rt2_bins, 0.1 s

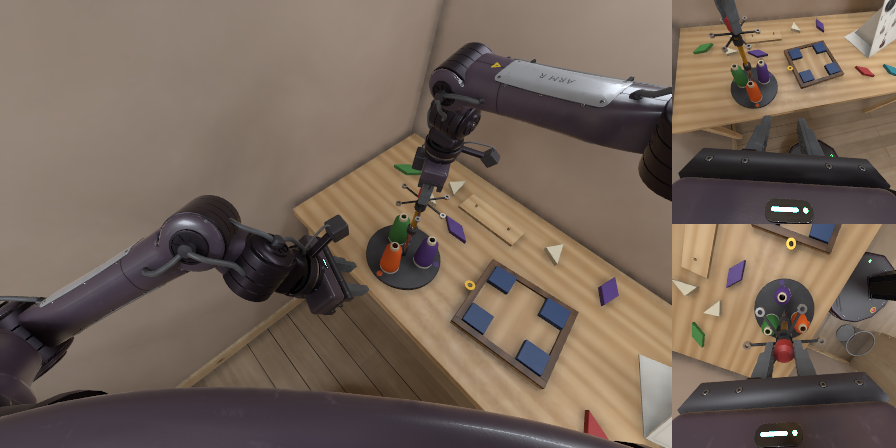R 598 -157 290, 0 0 -100, -96 26 0, 27. L 359 -7 332, 32 -58 -75, -88 -48 0, 37. Base. Camera 128 6 829, 57 5 -82, 8 -100 0

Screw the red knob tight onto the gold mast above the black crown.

0 128 128 128 127 128 89 255 128 128 128 128 128 128 168 128 128 128
